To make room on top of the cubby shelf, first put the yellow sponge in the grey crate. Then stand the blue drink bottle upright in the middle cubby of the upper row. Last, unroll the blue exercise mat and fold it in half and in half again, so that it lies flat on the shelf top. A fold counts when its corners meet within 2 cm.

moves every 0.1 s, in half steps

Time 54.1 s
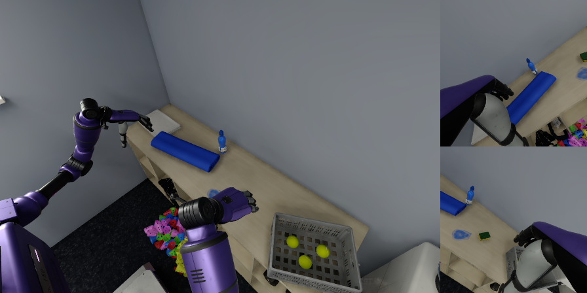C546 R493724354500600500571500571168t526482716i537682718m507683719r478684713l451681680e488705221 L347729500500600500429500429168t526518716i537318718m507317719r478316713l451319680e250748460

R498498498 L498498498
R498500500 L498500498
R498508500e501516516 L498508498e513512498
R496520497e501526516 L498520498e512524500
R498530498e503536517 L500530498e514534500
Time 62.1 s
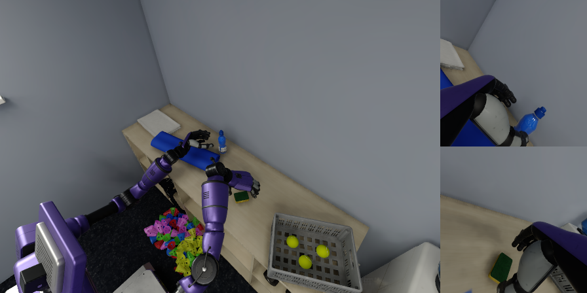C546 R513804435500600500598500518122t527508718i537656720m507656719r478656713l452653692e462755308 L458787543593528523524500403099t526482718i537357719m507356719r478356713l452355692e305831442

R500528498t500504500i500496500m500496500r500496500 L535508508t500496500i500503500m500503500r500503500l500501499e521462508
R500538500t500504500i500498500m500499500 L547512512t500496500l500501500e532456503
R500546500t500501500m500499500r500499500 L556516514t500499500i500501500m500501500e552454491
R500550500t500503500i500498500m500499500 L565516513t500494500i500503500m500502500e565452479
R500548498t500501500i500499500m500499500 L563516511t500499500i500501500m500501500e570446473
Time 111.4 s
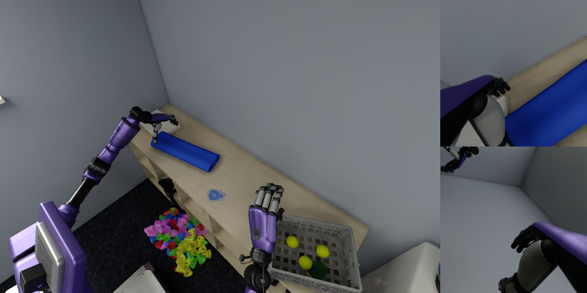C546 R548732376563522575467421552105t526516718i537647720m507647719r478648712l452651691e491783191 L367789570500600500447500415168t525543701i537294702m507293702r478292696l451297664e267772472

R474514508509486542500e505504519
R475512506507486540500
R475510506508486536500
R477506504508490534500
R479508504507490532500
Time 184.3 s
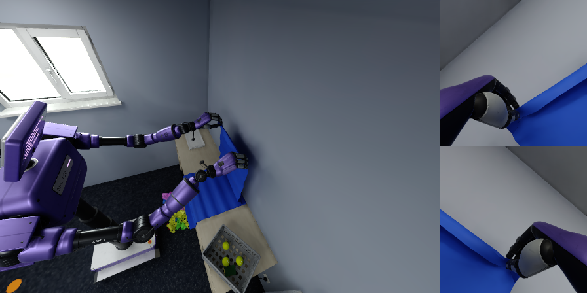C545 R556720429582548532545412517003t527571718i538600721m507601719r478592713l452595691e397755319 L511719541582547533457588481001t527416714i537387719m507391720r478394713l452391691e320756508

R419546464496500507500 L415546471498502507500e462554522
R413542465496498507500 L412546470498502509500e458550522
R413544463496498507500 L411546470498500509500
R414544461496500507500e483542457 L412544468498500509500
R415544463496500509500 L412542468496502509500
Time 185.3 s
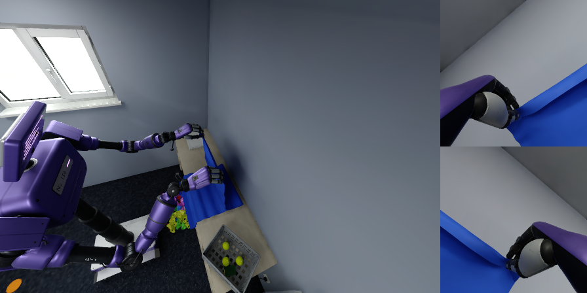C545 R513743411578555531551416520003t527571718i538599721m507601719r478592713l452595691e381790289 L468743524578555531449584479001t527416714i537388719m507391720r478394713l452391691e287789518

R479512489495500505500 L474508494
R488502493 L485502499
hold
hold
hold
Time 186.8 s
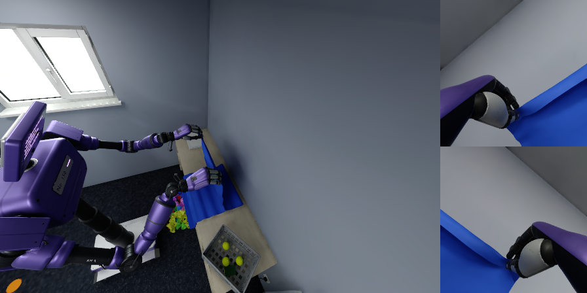C545 R511744411576557530553418521003t527571718i538599721m507601719r478592713l452595691e381790287 L466744523577557530447582479001t527416714i537388719m507391720r478394713l452391691e285790519

hold
hold
hold
hold
hold
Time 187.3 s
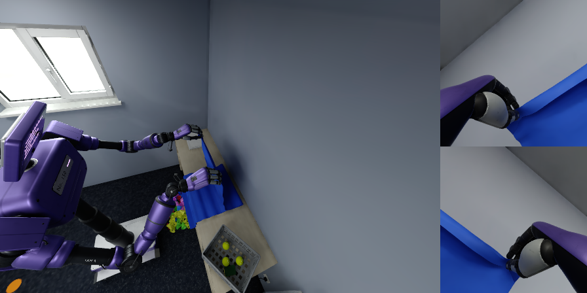C545 R511744411576557530553418521003t527571718i538599721m507601719r478592713l452595691e381790287 L466744523577557530447582479001t527416714i537388719m507391720r478394713l452391691e285790519

hold
hold
hold
hold
hold
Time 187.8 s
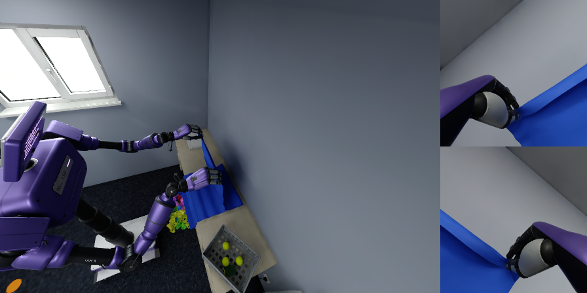C545 R511744411576557530553418521003t527571718i538599721m507601719r478592713l452595691e381790287 L466744523577557530447582479001t527416714i537388719m507391720r478394713l452391691e285790519

hold
hold
hold
hold
hold
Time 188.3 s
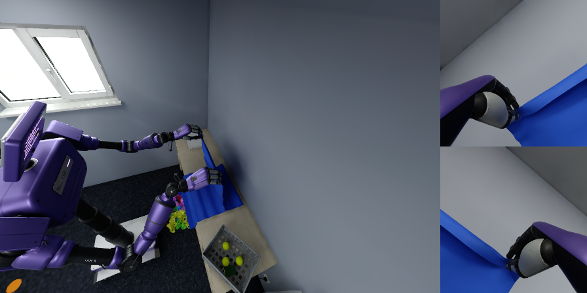C545 R511744411576557530553418521003t527571718i538599721m507601719r478592713l452595691e381790287 L466744523577557530447582479001t527416714i537388719m507391720r478394713l452391691e285790519

hold
R506490499 L501490506
R515486503e519474520 L513486509
R531478509 L528478516
R546470513 L542472521
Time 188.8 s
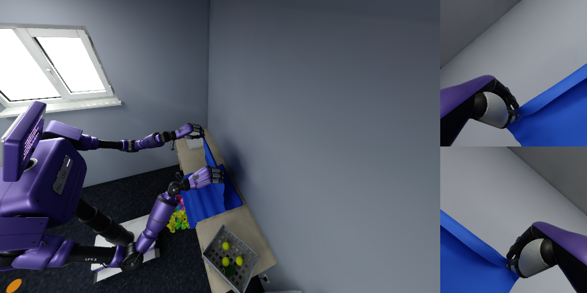C545 R516742413576557530553418521003t527571718i538599721m507601719r478592713l452595691e383787289 L471742525576557530447582479001t527416714i537388719m507391720r478394713l452391691e288787519

R562464520 L558462527
R572456524 L567456531
R578452526 L574450534e583424484
R580450526 L576450535e582420480
R576448527 L574448534e583420470
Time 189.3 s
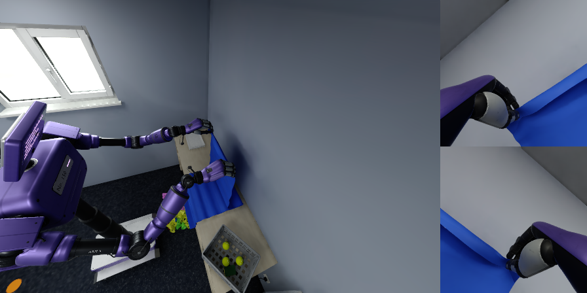C545 R538733422575559529555419523003t527571718i538599721m507601719r478592713l452595691e393771302 L493733534575559530445581479001t527416714i537388719m507391720r478394713l452391691e304771518

R572450524 L570450533e579424460
R560456518 L556454528
R546462512 L542462521501498494500
R528470506 L524470515
R515476501 L511474510
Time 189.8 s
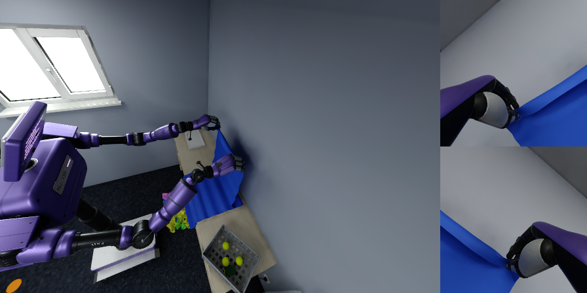C545 R552726427575559530555419523003t527571718i538599721m507601719r478592713l452595691e398755312 L507726539575559530445581479001t527416714i537388719m507391720r478394713l452391691e316755514

R505484497 L500482508
hold
hold
hold
L494492501
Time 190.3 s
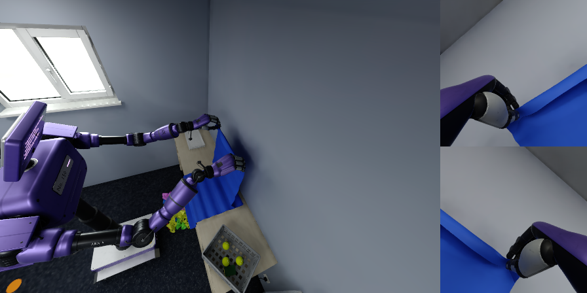C545 R553725428576558530553418522003t527571718i538599721m507601719r478592713l452595691e398755314 L508725540576557530447582479001t527416714i537388719m507391720r478394713l452391691e317755513

L494494501
R497498495e501486531 L494500501e526488471
R499508494e497500538 L495508503e528502464
R499522494e494514545 L495520503e528516462
R499530496e494522545 L497530503e528524462
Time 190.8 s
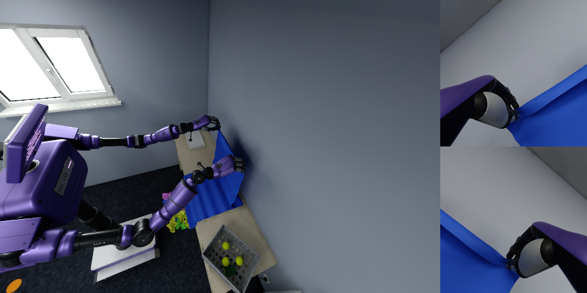C545 R553729427576558530554418522003t527571718i538599721m507601719r478592713l452595691e397760315 L508729540576558530447582479001t527416714i537388719m507391720r478394713l452391691e318760511

R499536494e494528543 L495538503e528530462
R497542495e492532543 L494544501e526534461
R497542495e491530541 L494542501e524532463
R497536495e495524538 L494536501e525526469
R499532494e498520535 L495532503e524522472
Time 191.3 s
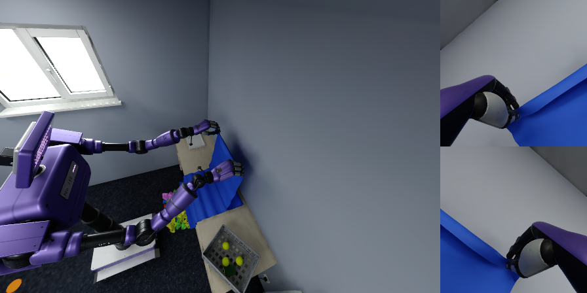C545 R553742427576557530553418522003t527571718i538599721m507601719r478592713l452595691e395774319 L508742540576557530447582479001t527416714i537388719m507391720r478394713l452391691e319774506

R497532495e500520533 L494532501e524520474
R497536495e500520533 L494534501e524522474
R497534495e499520531 L494532501e523520476
R497532497e501516531 L494532501e523518478
R497532495e501516529 L495534503e522520478
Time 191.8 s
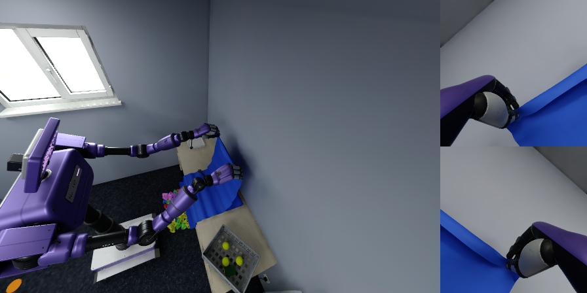C545 R553752428576557530553418522003t527571718i538599721m507601719r478592713l452595691e393786322 L508752540576557530447582479001t527416714i537388719m507391720r478394713l452391691e320786504

R497534495e501518529 L494534501e522518478
R497534495e500518527 L494532501e522518478
R499534494e502516526 L494530501e522518480
R499532496e502516526 L494532501e522516480
R497532497e502516526 L494532501e522516480
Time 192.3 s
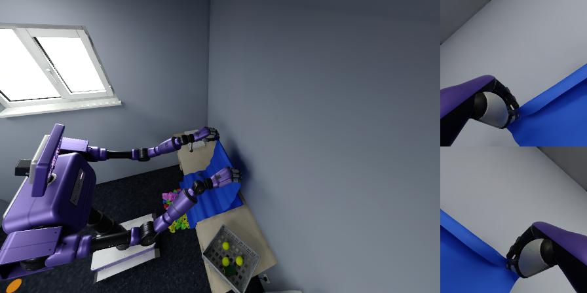C545 R553763427576557530553418521003t527571718i538599721m507601719r478592713l452595691e393798324 L508763540576557530447582479001t527416714i537388719m507391720r478394713l452391691e320798502

R497530497e502516526 L494530501e522516482
R497534495e502518526 L494532501e521518483
R497534495e504518524 L494532501e521516483
R499530494e504516524 L496530501e521514483
R499530494e504516524 L496528501e521514483
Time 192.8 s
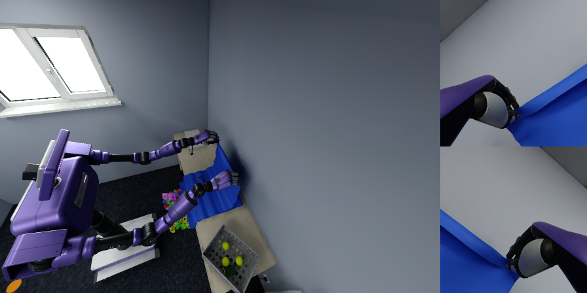C545 R553773427576557530553418521003t527571718i538599721m507601719r478592713l452595691e392809325 L508773540576557530447582479001t527416714i537388719m507391720r478394713l452391691e321809500

R497530497e504516524 L495530503e521516483
R497532497e504518524 L494532501e521518483
R497532497e504518524 L494534501e521520483
R497534495e502520524 L494532501e521520483
R497532495e502520524 L496530501e521518483
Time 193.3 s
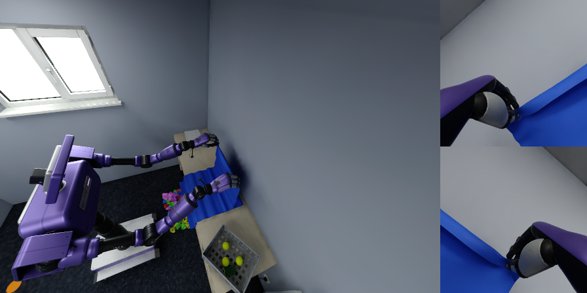C545 R553784427576557530553418522003t527571718i538599721m507601719r478592713l452595691e391820327 L508784540576557530447582479001t527416714i537388719m507391720r478394713l452391691e322820498

R497528495e504518524 L494528501e522518482
R497522495e506514523 L494524501e523516484
R497514497e506506525 L494514501e523508484
R497504497e504494524 L494502501e521494485
Re503482522 Le520482487
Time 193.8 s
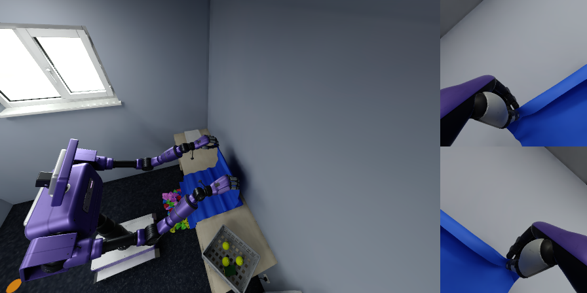C545 R553790428576557530553418521003t527571718i538599721m507601719r478592713l452595691e390829330 L508790540576557530447582479001t527416714i537388719m507391720r478394713l452391691e324829496

hold
hold
hold
L497498503
hold
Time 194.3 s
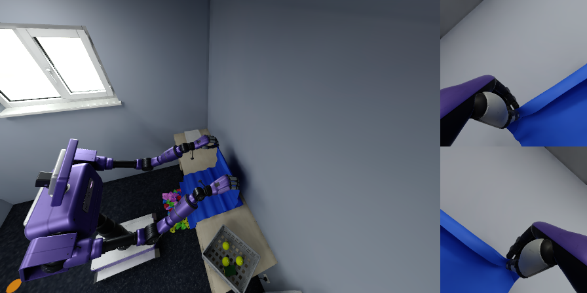C545 R553789427576557530553418521003t527571718i538599721m507601719r478592713l452595691e390829331 L508789540576557531447582479001t527416714i537388719m507391720r478394713l452391691e324829496

hold
hold
R497496495500500500500
hold
R499496496
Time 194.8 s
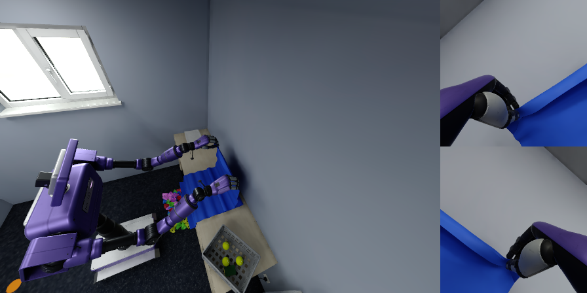C545 R553789427576557530553418521003t527571718i538599721m507601719r478592713l452595691e390829331 L508789540576557531447582479001t527416714i537388719m507391720r478394713l452391691e324829496

hold
hold
hold
R497496495
hold
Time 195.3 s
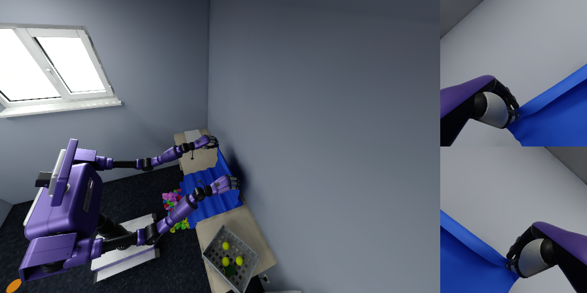C545 R553789427576557530553418521003t527571718i538599721m507601719r478592713l452595691e390829331 L508789540576557531447582479001t527416714i537388719m507391720r478394713l452391691e324829496

hold
hold
hold
hold
hold
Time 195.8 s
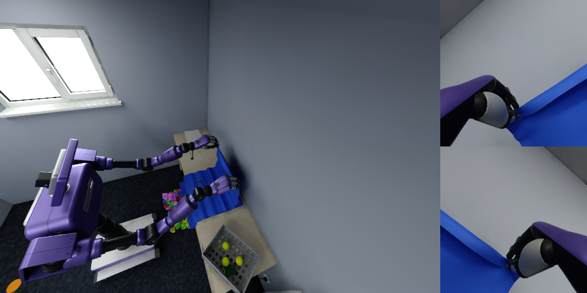C545 R553789427576557530553418521003t527571718i538599721m507601719r478592713l452595691e390829331 L508789540576557531447582479001t527416714i537388719m507391720r478394713l452391691e324829496

hold
hold
hold
hold
hold
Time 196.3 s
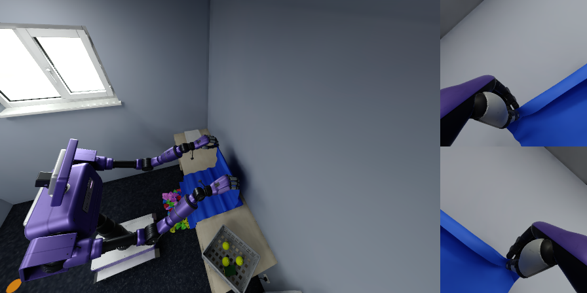C545 R553789427576557530553418521003t527571718i538599721m507601719r478592713l452595691e390829331 L508789540576557531447582479001t527416714i537388719m507391720r478394713l452391691e324829496

hold
hold
hold
hold
hold
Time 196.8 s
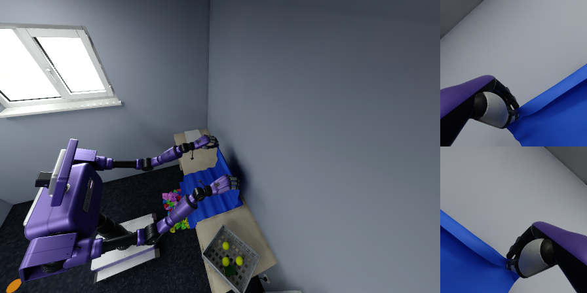C545 R553789427576557530553418521003t527571718i538599721m507601719r478592713l452595691e390829331 L508789540576557531447582479001t527416714i537388719m507391720r478394713l452391691e324829496

hold
hold
hold
R488498493 L487498499500500500500
R479502489 L476502493
R462510480499500502500e505512476 L458506489499500502500
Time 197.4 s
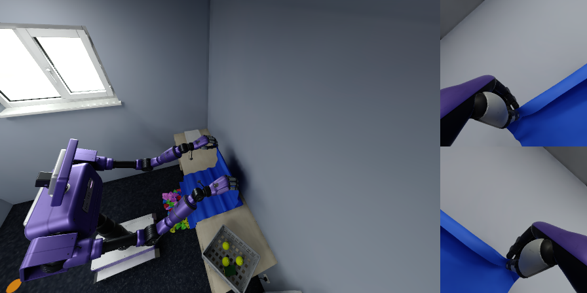C545 R550790426576557530553418521003t527571718i538599721m507601719r478592713l452595691e389831330 L505790539576557530447582479001t527416714i537388719m507391720r478394713l452391691e322831496

R447514476e512518446 L444512483e476520528
R430520467499500504500e514524421 L428520474499500504500e455522562
R419526464498500507500e519518401 L415528473498500507500e443520578
R411532464496498509500e519510392 L409534471496502509500e445526561
R411538462494498510500e508516412 L410536466496502509500
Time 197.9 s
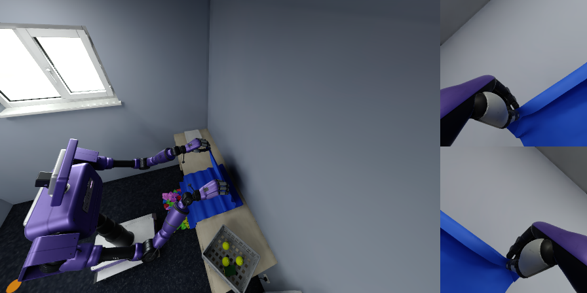C545 R529797418576559529555419520003t527571718i538599721m507601719r478592713l452595691e390843307 L483797531575559530445581477001t527416714i537388719m507391720r478394713l452391691e307844508

R413542461495496512500 L409538464497502511500e458544506
R411544464495496512500 L410540468497502511500e459542500
R411542464494498510500 L411542470497502511500
R413546463494500510500 L410546468
R415552463494500510500 L412552468498500509500
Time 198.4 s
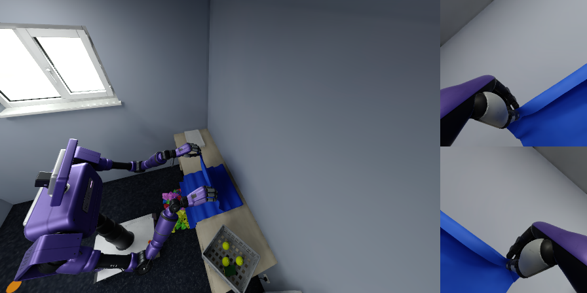C545 R504809408572563529559422522003t527571718i538599721m507600719r478592713l452595691e380857291 L459809521573562529442578476001t527416715i537388719m507392720r478394713l452391691e290861508

R417556464494500510500e470536462 L416556469498500509500
R417558464 L416558469498500509500
R417558464494500508500 L414558469498498509500e446534499
R415558465494500508500 L412556470498498509500e444532497
R415556465 L414556467498500509500
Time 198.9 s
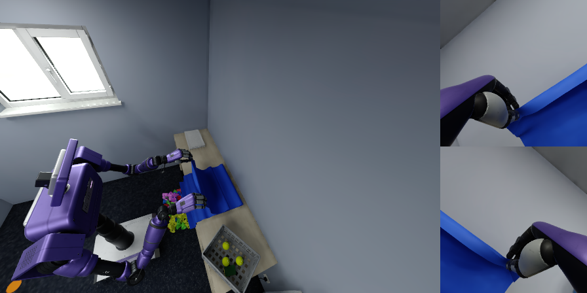C545 R481825399570565529561424524003t527571718i538599721m507600719r478592713l452595691e366871278 L436825512571565528440576476001t527417715i537388719m507392720r478394713l452391691e269875506

R415560465496502507500 L414558469496500509500
R415560465494502508500e455528466 L414558469498500509500
R415558465494500508500e456524461 L412558470498500509500
R415558465496500507500e450524463 L412558468498498509500
R417558464496502507500e448522465 L414556469498498509500
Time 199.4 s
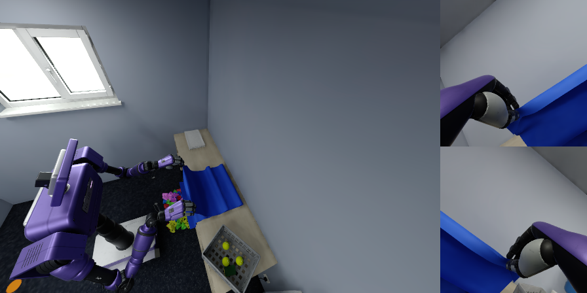C545 R458841389568568528563426524003t527571718i538599721m507600719r478592713l452595691e348881265 L413841502569567527437574475001t527417715i537388719m507392720r478394713l452391691e245886501

R420556468496502507500 L419554470
R431548471 L430548476
R445540476493500506500 L444540481498500507500
R463526482 L462526487e488498503
R477516489 L475516492499498506500
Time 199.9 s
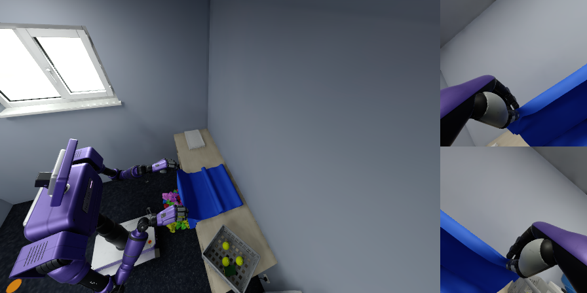C545 R443851384567569527564428526003t527570718i538599721m507600719r478592713l452595691e333887255 L398851497567569526436572474001t527417715i537388719m507392720r478394713l452391691e226891495

R488510493497502505500 L487508497
hold
hold
L496498501499500502500
hold
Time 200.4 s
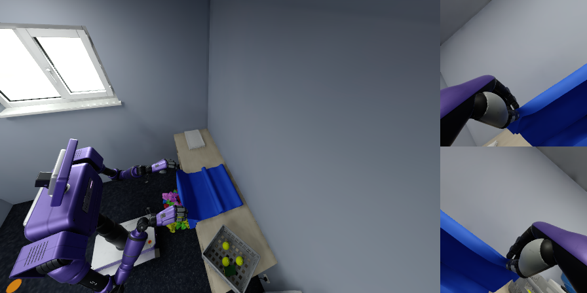C545 R443852383566571527566429526003t527570718i538599721m507600719r478592713l452595691e332887255 L397852496566570526435571474001t527417715i537388719m507392720r478394713l452391691e226891495

hold
hold
hold
hold
R497498497
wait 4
R497502497 L496502501
R497510497e500514516 L496510501e518512489
R497518497e490530527 L496518501e520526479
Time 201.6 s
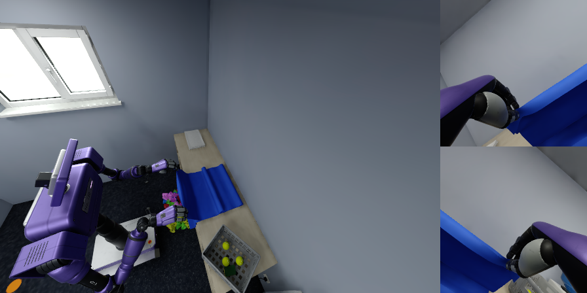C545 R442853383565571526566429526003t527570718i538599721m507600719r478592713l452595691e331888256 L397853496566571526434571474001t527417715i537388719m507392720r478394713l452391691e226892495

R500526498e489538529 L496524501e519534477
R500528498e490542527 L496528501e520538479
R497534497e490548527 L496534501e518544481
R497542497e488552526 L496542501e518548479
R499548496e486552526 L498546500e515550478
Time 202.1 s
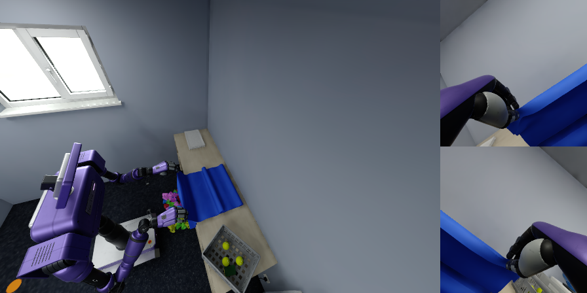C545 R442862383565571527566430526003t527570718i538599721m507600719r478592713l452595691e326901261 L397862496565571526434570474001t527417715i537388719m507392720r478394713l452391691e226903489

R499554496e481554525 L498552500e511550477
R498548499e487550524 L496550501e514548480
R498542499e497548521 L496544501e517546486
R499542496e499546521 L496540501e520546487
R499542496e501546520 L496542501e520546489
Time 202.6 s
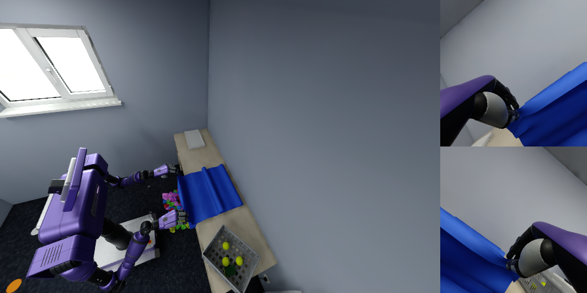C545 R442876383565571526566429526003t527570718i538599721m507600718r478592713l452595691e320915265 L397875496566571526434571474001t527417715i537388719m507392720r478394713l452391691e226917484

R498542499e501546520 L498542500e520546491
R498542499e501546520 L498542500e520544491
R499544496e500546518 L496542501e519544491
R499544496e500546518 L496544501e516546490
R500542498e504546517 L496542501e521544493
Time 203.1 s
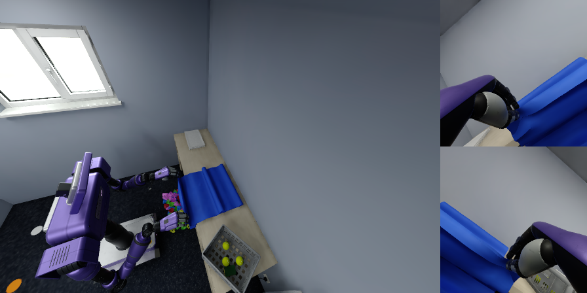C545 R442888383565571527566429526003t527570718i538599721m507600718r478592713l452595691e317929268 L397888496566571526434571474001t527417715i537388719m507392720r478394713l452391691e226929481

R500542498e505546519 L499542502e521544493
R498544499e502546518 L498544500e519544491
R497544497e502546518 L496542501e519544493
R499544496e502546518 L496542501500500500500e519546491
R500542498e506546517 L498540500e521546493
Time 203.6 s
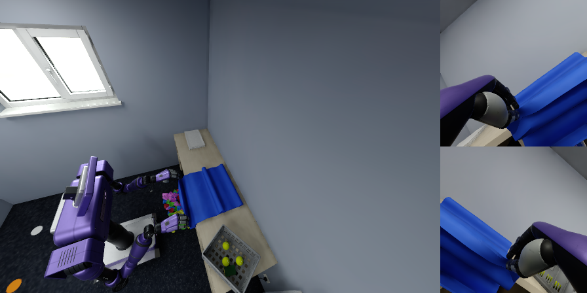C545 R442900383565571526566429526003t527570718i538599721m507600718r478592713l452595691e315942271 L397900496565571526434570474001t527417715i537388719m507392720r478394713l452391691e226942478

R500542498e504546517 L498542500e519546493
R500544498e502546518 L496542501500498500500e517546492
R498542499e504546517 L496540501e519544493
R499542496498500500500e504546517 L499540502e517544494
R499542496e502544518 L499542502e517544492
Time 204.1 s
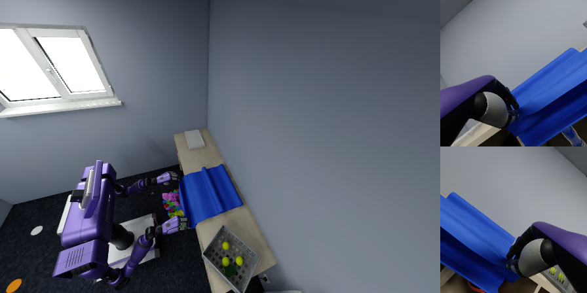C545 R442912383565571526566430526003t527570718i538599721m507600718r478592713l452595691e313955274 L397912496565571526434570474001t527417715i537388719m507392720r478394713l452391691e227955476

R500540498e504544516 L498540500e515544494
R500538498e504544516 L496540501e515544494
R500538498e502544518 L497540503e517544492
R500540498e502544516 L499538502e517544492
R500538498e504544516 L498536500e517544494
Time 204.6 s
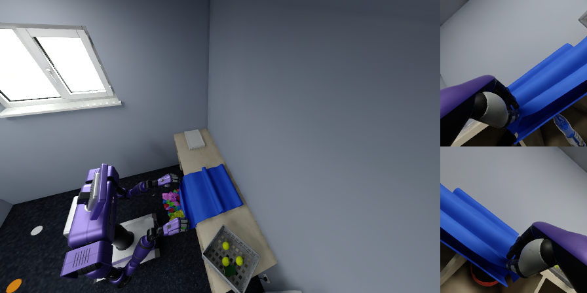C545 R442924383565571526566430527003t527570718i538599721m507600718r478592713l452595691e310967277 L397924496565571526434570474001t527417715i537388719m507392720r478394713l452391691e228967473

R500540498e502544516 L496538501e515544492
R500540498e500544516 L496540501e515544492
R499538496e500544516 L498540500e515544492
R499538496e500544516 L498538500e517544492
R500538498e502544516 L498538500e517544492
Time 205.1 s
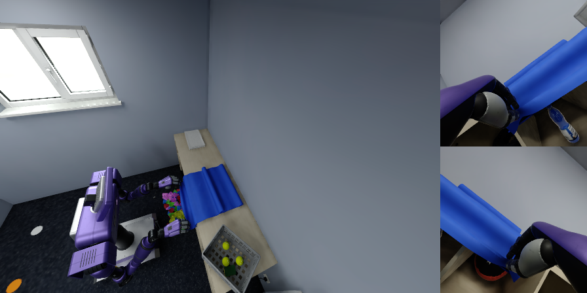C545 R442935383565571526566430527003t527570718i538599721m507600718r478592713l452595691e308980280 L397935496565571526434570474001t527417715i537388719m507392720r478394713l452391691e229979470

R500540498e498544519 L499538502e516544490
R500536498e499544521 L499536502e518544489
R500530498e503544522 L498530500e520544491
R500522498e508542525 L498522500e525544492
R500516498e506532523 L498516500e522532490
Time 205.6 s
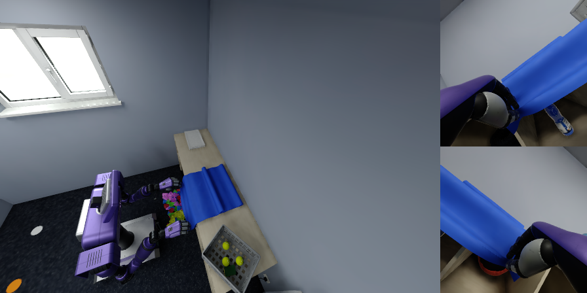C545 R442945383565571526566430527003t527570718i538599721m507600718r478592713l452595691e306992285 L397944496565571526434570474001t527417715i537388719m507392720r478394713l452391691e231991467

R499508496e500518518 L498508500e516520490
R499502496500502498500e497508515 L498500500501500498500e512508491
R500500498e500502510 L498498500
R500502498500500500500e506500507
Re507500502
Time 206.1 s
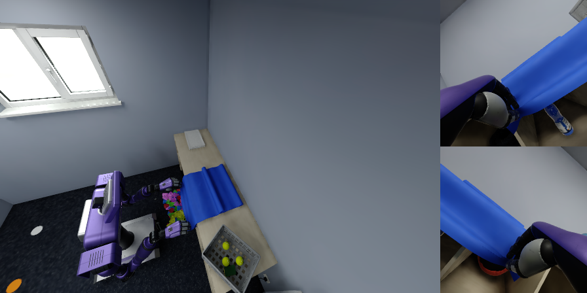C545 R443945383566571526566429526003t527570718i538599721m507600718r478592713l452595691e305994288 L397945496566570526435571474001t527417715i537388719m507392720r478394713l452391691e232994465

hold
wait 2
R498500499
hold
hold
R502504501e521500493 L501502504e512500516
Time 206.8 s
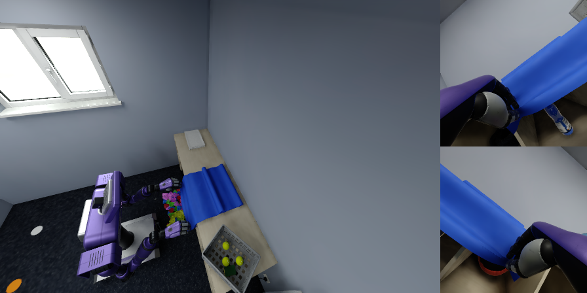C545 R442946383566571527566429526003t527570718i538599721m507600718r478592713l452595691e304994288 L397946496566570526434571474001t527417715i537388719m507392720r478394713l452391691e231994465

R505508505e531498482 L504508507e509498531
R512516507e538496470 L511516512e503494549
R517522510500500498500e544494461 L514522515500498498500e498492560
R521526511501500494500e542494453 L518526516501498494500e492490560
R525528510502500491500e535492450 L522528515502500491500e487490550
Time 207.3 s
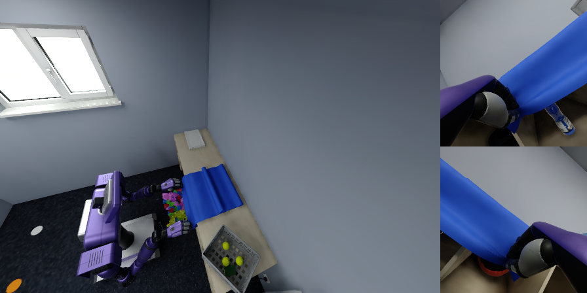C545 R447951386568568526564427525003t527570718i538599721m507600718r478592713l452595691e311993280 L402951499567569527436573474001t527417715i537388719m507392720r478394713l452391691e229992477

R525528508505500488500e525490449 L522528513505500486500e482492535
R524528507506500484500e513492454 L519526512506498484500e479496505
R519530504507500480500e493496463 L517526510507498480500e474502479
R515526503509500477500e480498476 L514522509508500475500e475504465
R511522502506500482500e481500490 L508520506507500480500e483504463
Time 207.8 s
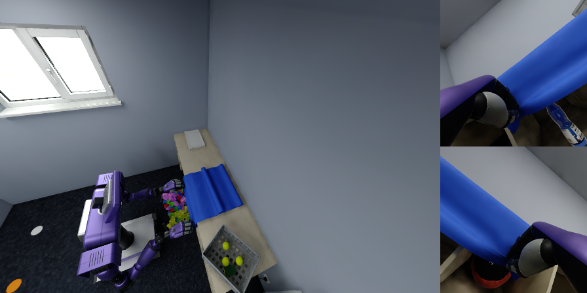C545 R453956389578554531550416519003t527571718i538599721m507600719r478592713l452595691e310992270 L408956502578554531450584480000t527416714i537388719m507391720r478394713l452391691e221992476

R506516501503500487500e488500501 L503516503505500486500e496504468
Re500500502 Le506502482
hold
L498500500
R501502496
